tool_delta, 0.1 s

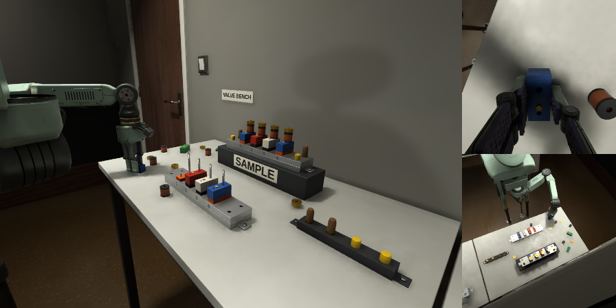R -337 301 769, 0 100 0, 34 0 94, 25. Base. Camera 1175, 0 32 95, 100 -1 0

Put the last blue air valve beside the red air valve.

R497499490500500503488 B500500500
